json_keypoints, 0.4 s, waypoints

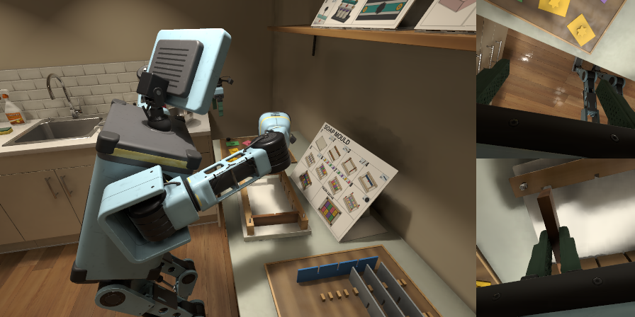R 522 81 117, 0 0 -100, -24 -97 0, 11. L 397 447 281, 0 0 -100, 0 -100 0, 110. Base. Camera 117 -729 674, 26 83 -49, 94 -33 -4
{"right": {"points": [522.5, 80.7, 236.9, 525.8, 95.7, 116.9, 518.5, 65.6, 117.0]}, "left": {"points": [396.6, 446.8, 400.6, 396.7, 381.8, 280.6, 396.6, 511.8, 280.6]}, "base": [0.0, 0.0, 0.000]}

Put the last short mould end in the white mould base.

{"right": {"points": [522.7, 80.6, 228.0, 524.6, 90.4, 108.0, 519.8, 71.0, 108.0]}, "left": {"points": [396.5, 446.8, 400.6, 396.6, 381.9, 280.5, 396.5, 511.9, 280.6]}}
